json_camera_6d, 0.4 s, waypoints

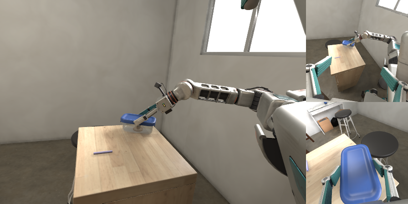R -67 81 826, -82 53 23, 12 -24 96, 99. L 13 -109 168, 5 27 96, 98 15 -10, 144. Camera 355, 10 -96 -25
{"right": {"position": [-0.067, 0.081, 0.826], "rotation": [-0.564, -0.814, -0.135, 0.117, -0.241, 0.963], "gripper": 0.099}, "left": {"position": [0.013, -0.109, 0.168], "rotation": [0.171, -0.950, 0.261, 0.984, 0.150, -0.098], "gripper": 0.144}}

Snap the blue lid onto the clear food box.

{"right": {"position": [-0.066, 0.080, 0.825], "rotation": [-0.566, -0.814, -0.133, 0.117, -0.239, 0.964], "gripper": 0.120}, "left": {"position": [0.013, -0.109, 0.168], "rotation": [0.170, -0.950, 0.261, 0.984, 0.149, -0.099], "gripper": 0.144}}
